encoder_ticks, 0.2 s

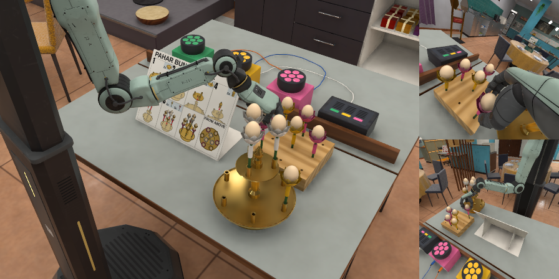R joints 36 4 105 -11 -73 34, 512 -324 205, 17 7 -98, 39 -92 0, 51, tips 19 20 148, 31 91 150, 8 90 149, -13 51 68. Torso joints 837. Base. Camera -371 -978 1060, 52 54 -66, 72 -69 0
2455,2096,3246,1922,1223,2440,51,19,20,148,31,91,150,8,90,149,-13,51,68,837,0,0,2048

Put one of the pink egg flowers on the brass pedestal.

2455,2101,3268,1924,1196,2433,37,20,35,147,30,83,149,8,82,148,-13,51,68,837,0,0,2048
